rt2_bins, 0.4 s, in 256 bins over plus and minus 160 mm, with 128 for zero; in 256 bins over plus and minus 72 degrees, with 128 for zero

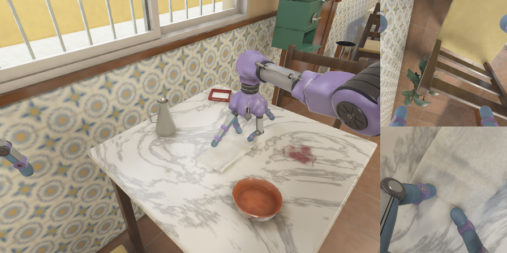R 610 -664 769, -2 1 -100, 96 -27 -2, 38, tips 0 -29 179, 146 0 158, 0 29 179, -146 0 157. L 798 75 997, 5 5 -100, -47 -88 -7, 195, tips 0 110 179, 110 0 179, 0 -110 179, -110 0 179. Camera 269 5 1326, 56 -60 -58, -74 -67 -3

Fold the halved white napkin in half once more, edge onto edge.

0 127 127 128 128 127 130 194 128 123 128 128 128 128 128 133 128 128 128 128 128 128 128 128 128 128 0 128 128 128 128 128 128 128 128 128 128 128 128
